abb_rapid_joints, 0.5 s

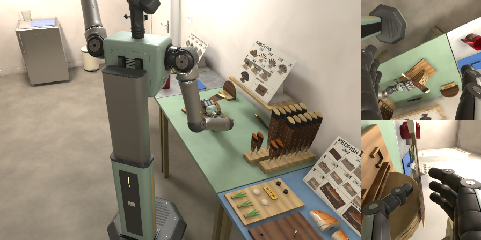R joints -9 11 26 75 -69 20 -12, 504 -248 130, 77 64 1, -1 0 100, 25, tips 0 -22 144, 23 21 147, 0 21 147, -23 21 146. L joints 151 30 -128 106 -76 48 -17, 479 200 563, 0 0 -100, 99 16 0, 126, tips 0 76 145, 23 -74 147, 0 -74 147, -23 -74 147. Torso joints 942. Base. Camera -1193 -636 1120, 80 26 -54, 32 -95 1
T_ROB_R: MoveAbsJ [-8.6,11.1,25.9,74.9,-68.7,20.1,-11.7], vmax, fine, tool0;
T_ROB_R: g_MoveTo 24.8;
T_ROB_R: Set_thumb [0.0,-21.6,144.3];
T_ROB_R: Set_index [23.0,20.9,146.6];
T_ROB_R: Set_middle [0.0,20.9,146.8];
T_ROB_R: Set_ring [-23.0,21.4,146.2];
T_ROB_L: MoveAbsJ [150.7,30.1,-127.9,105.5,-76.1,47.9,-17.2], vmax, fine, tool0;
T_ROB_L: g_MoveTo 126.1;
T_ROB_L: Set_thumb [0.0,75.8,144.9];
T_ROB_L: Set_index [23.0,-74.1,146.5];
T_ROB_L: Set_middle [0.0,-74.1,146.5];
T_ROB_L: Set_ring [-23.0,-74.1,146.5];
Set_torso [942.5];
Set_base [0.0,0.0,0.0];

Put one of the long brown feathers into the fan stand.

T_ROB_R: MoveAbsJ [-8.4,11.4,25.8,74.2,-68.8,20.4,-12.0], vmax, fine, tool0;
T_ROB_R: g_MoveTo 26.8;
T_ROB_R: Set_thumb [0.0,-22.2,144.8];
T_ROB_R: Set_index [23.0,21.1,146.2];
T_ROB_R: Set_middle [0.0,21.8,146.7];
T_ROB_R: Set_ring [-23.0,21.2,145.9];
Set_base [0.2,0.0,0.0];
